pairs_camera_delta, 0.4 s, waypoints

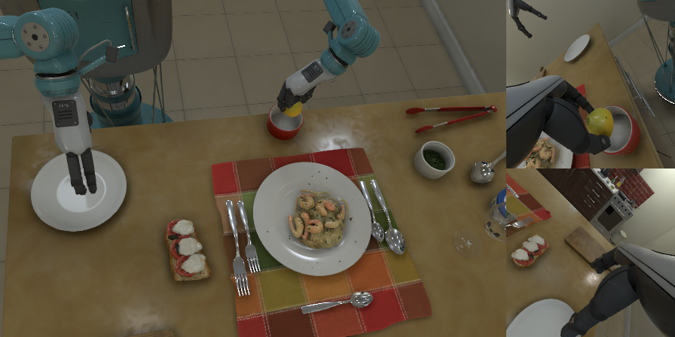R -293 -18 759, -14 47 87, 20 88 -44, 96, tips 15 -12 123, 21 106 124, 4 106 125. L 96 -157 1039, -14 46 88, 86 -38 34, 29, tips 15 -15 124, 15 -74 125, 6 -44 66. Camera 922, 14 -47 -87

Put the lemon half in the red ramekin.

R: position x=+0 y=+0 z=+0 | L: position x=-8 y=+10 z=+19 grip=-15 thumb thumb_x=+0 thumb_y=-7 thumb_z=-1 index index_x=+1 index_y=+7 index_z=-1 middle middle_x=+0 middle_y=+0 middle_z=+0
